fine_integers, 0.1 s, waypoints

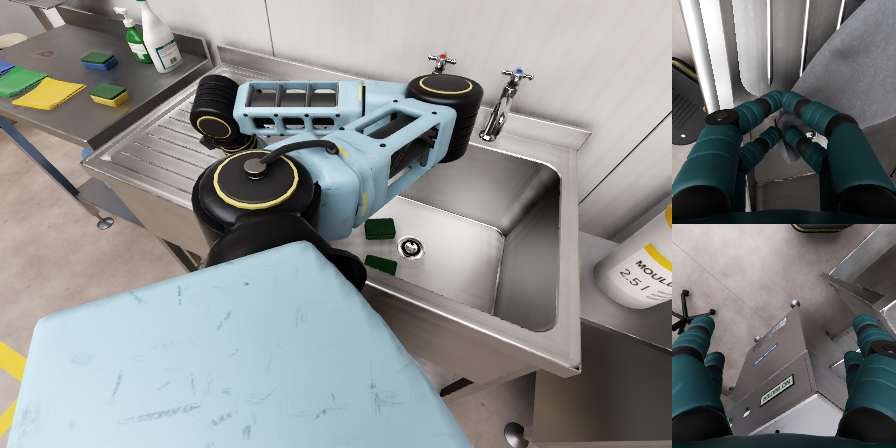R 418 -243 1168, 0 0 -100, 0 100 0, 112, tips 19 -66 131, 19 66 131, -19 66 131, -19 -66 131. L 87 537 980, 16 21 -97, 66 70 26, 0, tips 19 4 131, 19 -6 132, -19 -9 132, -19 8 132. Camera 78 70 1438, 20 56 -80, 94 -34 0
41806,-24279,116830,5,-31391,11,11170,1858,-6589,13114,1857,6579,13117,-1857,6577,13118,-1857,-6575,13119,8722,53735,97980,11148,28349,3904,0,1858,387,13139,1857,-635,13212,-1857,-946,13175,-1857,772,13212

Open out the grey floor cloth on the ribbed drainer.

41789,-24193,116848,7,-31398,9,11170,1858,-6583,13116,1857,6567,13123,-1857,6567,13123,-1857,-6567,13123,5887,51629,92729,11140,28363,3883,0,1858,-1022,12387,1857,1602,11952,-1857,1250,12075,-1857,-1498,11983
